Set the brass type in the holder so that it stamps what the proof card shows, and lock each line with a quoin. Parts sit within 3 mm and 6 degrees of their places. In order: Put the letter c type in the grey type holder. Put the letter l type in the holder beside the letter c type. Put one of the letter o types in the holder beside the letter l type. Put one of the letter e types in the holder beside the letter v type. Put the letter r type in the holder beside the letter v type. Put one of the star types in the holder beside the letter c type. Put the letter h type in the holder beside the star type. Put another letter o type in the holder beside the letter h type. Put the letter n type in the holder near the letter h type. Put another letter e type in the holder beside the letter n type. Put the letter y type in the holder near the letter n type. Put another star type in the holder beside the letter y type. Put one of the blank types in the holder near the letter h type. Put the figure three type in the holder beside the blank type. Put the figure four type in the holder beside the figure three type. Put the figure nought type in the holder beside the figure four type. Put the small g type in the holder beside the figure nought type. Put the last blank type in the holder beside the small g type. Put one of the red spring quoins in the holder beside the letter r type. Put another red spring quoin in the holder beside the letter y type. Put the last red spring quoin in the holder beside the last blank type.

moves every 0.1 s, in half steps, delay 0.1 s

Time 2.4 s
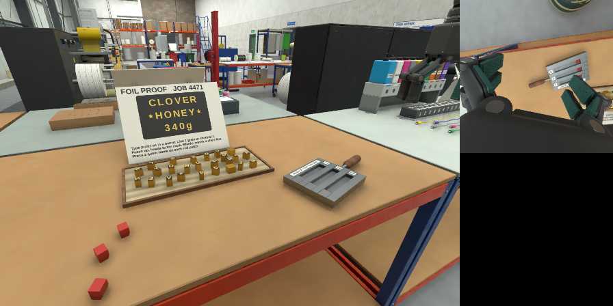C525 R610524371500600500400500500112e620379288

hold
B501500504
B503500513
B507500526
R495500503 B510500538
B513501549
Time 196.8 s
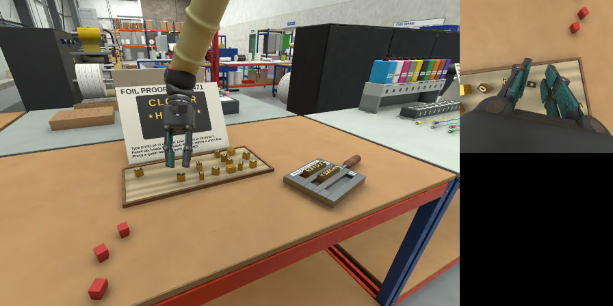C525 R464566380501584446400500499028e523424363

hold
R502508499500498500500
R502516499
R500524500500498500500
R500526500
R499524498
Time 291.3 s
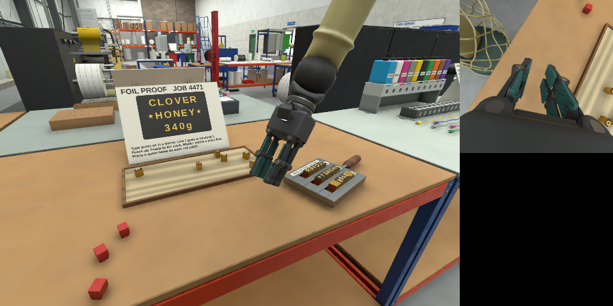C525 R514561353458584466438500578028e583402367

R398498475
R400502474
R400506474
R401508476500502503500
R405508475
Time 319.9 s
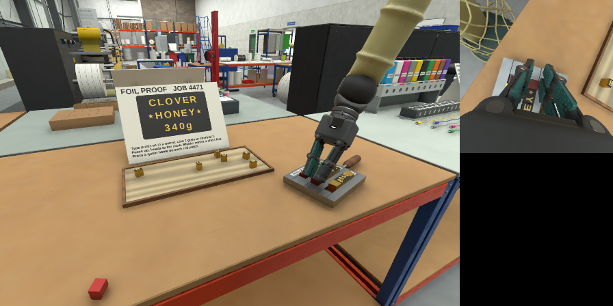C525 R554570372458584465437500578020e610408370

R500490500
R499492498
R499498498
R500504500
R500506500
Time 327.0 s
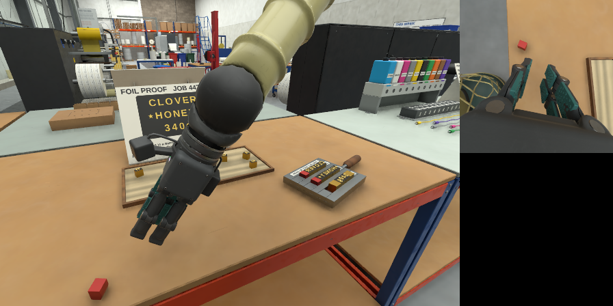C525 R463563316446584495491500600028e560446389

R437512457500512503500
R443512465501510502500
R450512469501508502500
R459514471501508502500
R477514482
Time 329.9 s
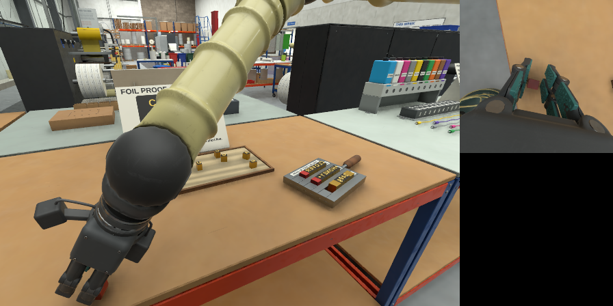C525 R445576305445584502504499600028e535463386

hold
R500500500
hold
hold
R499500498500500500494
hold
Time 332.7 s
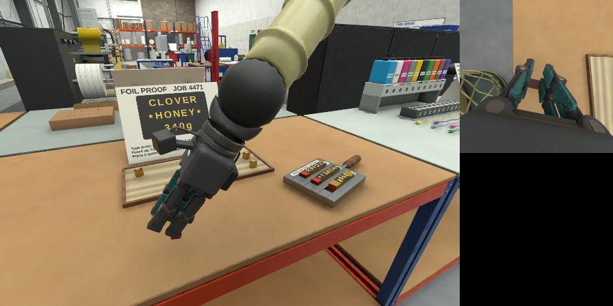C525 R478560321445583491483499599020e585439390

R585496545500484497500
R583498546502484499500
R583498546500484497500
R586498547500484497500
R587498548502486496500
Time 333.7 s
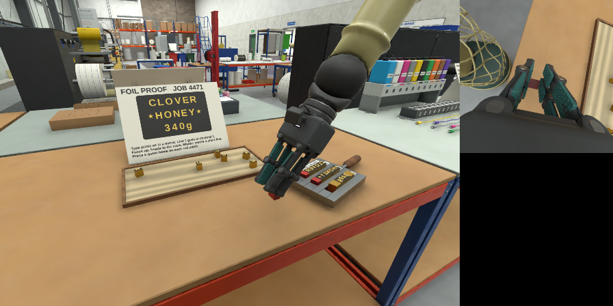C525 R524559346450583475455500589020e610404366

R578504542500486497500
R574502540500486497500
R570502538500488497500
R566504533500488497500
R561504533502488499500
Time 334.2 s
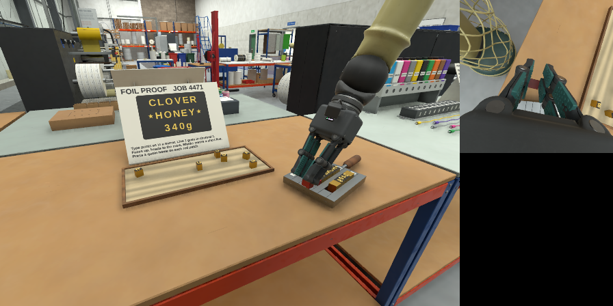C525 R545560356454583470445500583020e611398361

R556504529502490499500
R548504525500492497500
R538506522500492497500
R529506519
R524506512502496499500
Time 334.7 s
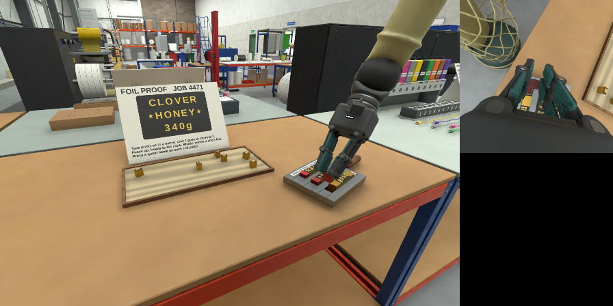C525 R557561363457584466438499578020e612398360

R516510508
R505518504
R500520500499500498500
R498516501
R498508501
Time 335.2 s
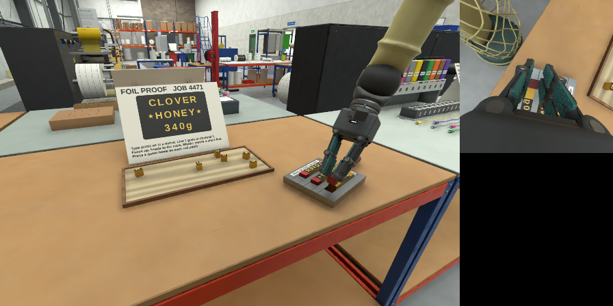C525 R561565365458584465436500577020e612402364

hold
hold
hold
R499500498
R499502498
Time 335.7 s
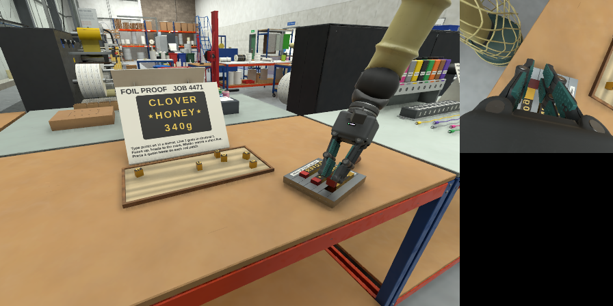C525 R561566365458584466437500577020e612402364

R499506498
R498508497
R499510498
R499508498
R499508498
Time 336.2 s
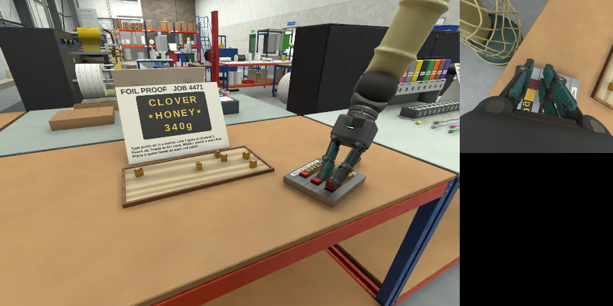C525 R560568364458584465436500577020e613404366

R499508498
R500508500
R500506503
R500500500
hold
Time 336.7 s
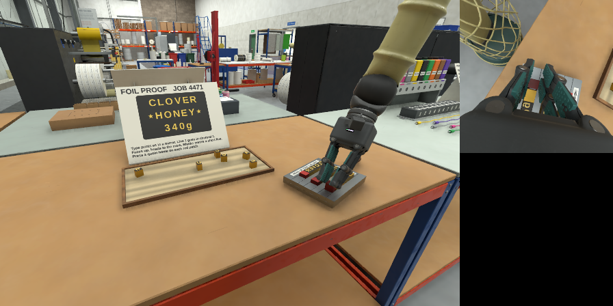C525 R560570364458584465436500577020e613406367

hold
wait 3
R498498501
R498496501
R500494500
R500496500
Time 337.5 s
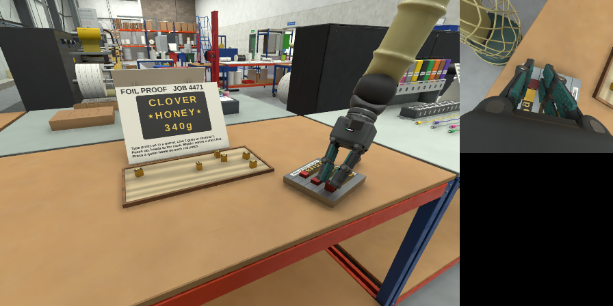C525 R560569365458584465437500577020e613405366

hold
R498502501
hold
R500504500
R502506499
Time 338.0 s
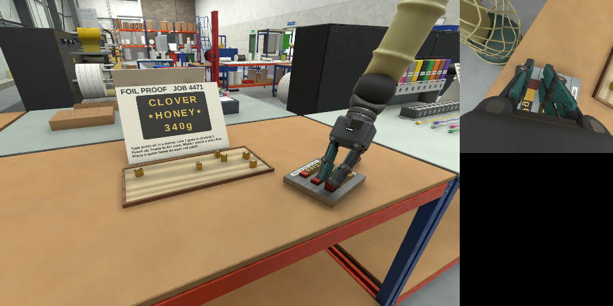C525 R560569365458584465437500577020e612405367

R502506499
R500506500
R497506500
R497504500
R499504498
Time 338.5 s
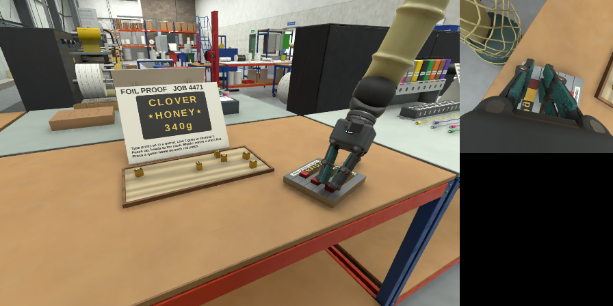C525 R560571365458584465437500577020e613407368

R499504498
R500504500
R498502501
R498504501
R498504501
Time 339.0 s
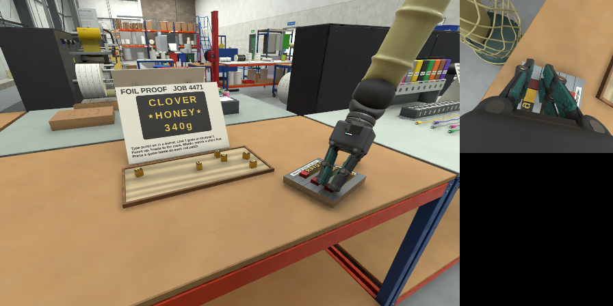C525 R560572365458584465437500577020e613408369

R498506501
hold
R498500501
hold
hold
hold
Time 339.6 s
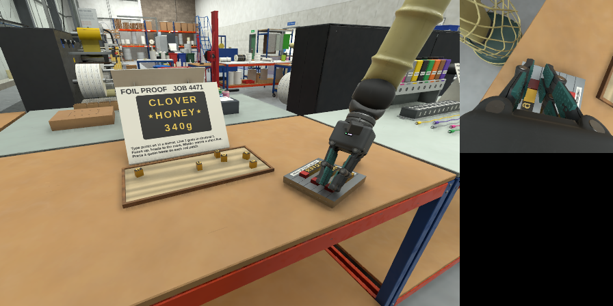C525 R560572365458584465437500577020e613408369

hold
hold
hold
hold
hold
R498498501
hold
R500500500
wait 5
R498500501500500500515
R498500501500500500508
hold
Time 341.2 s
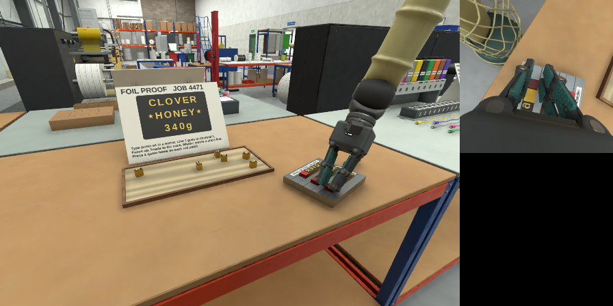C525 R560572365458584465437500577031e613408369

hold
R499498498
R499492498
R499484498
R499470498
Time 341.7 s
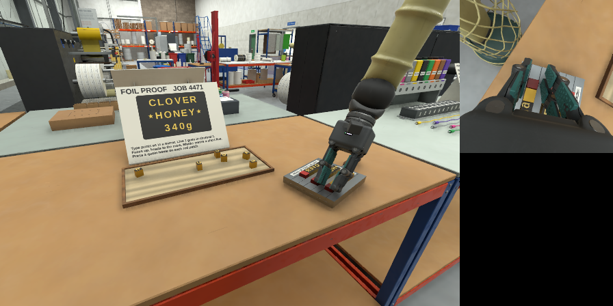C525 R560571365458584465437500577028e613406368

R500460500
R502470499
hold
hold
hold
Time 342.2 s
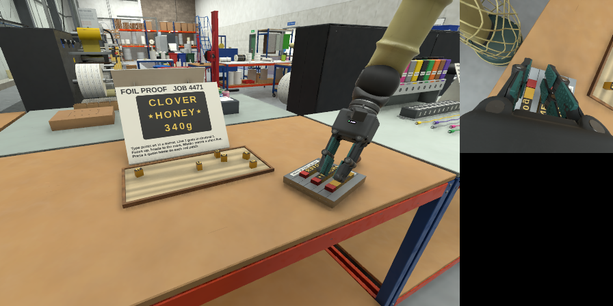C525 R561565365458584466437500577028e612401363

R499482506500500500540
R498462511500500500540
R500454527500500500540
R502454543500500500540
R502458553500500500536
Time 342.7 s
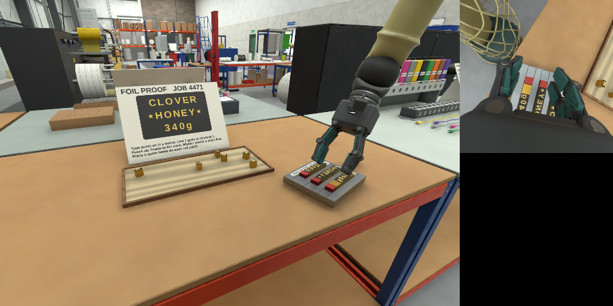C525 R561559368458584465437500577068e610396359

R502464550
R501474539
R500484527
R501494514
hold
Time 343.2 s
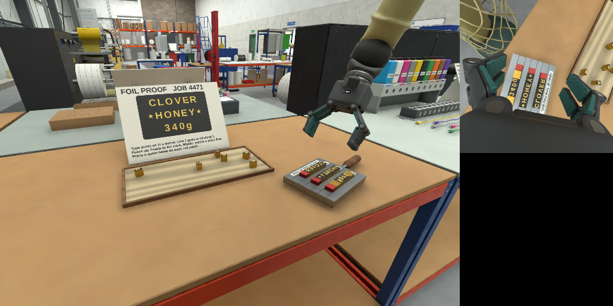C525 R561550380458584465437500577104e606392355

hold
hold
hold
hold
hold
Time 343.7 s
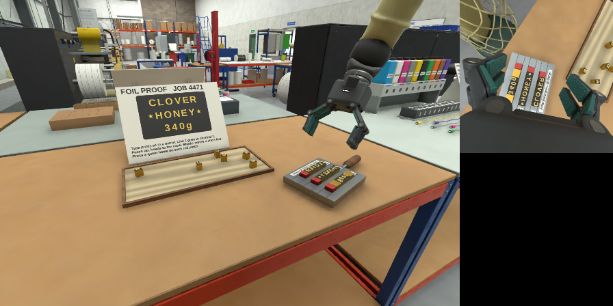C525 R561550381458584465437500577104e606392355

hold
hold
hold
hold
hold
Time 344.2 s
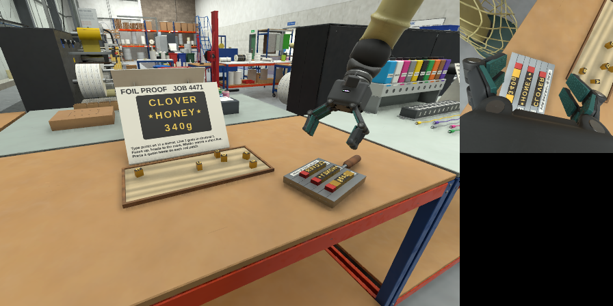C525 R561550381458584465437500577104e606392355

done
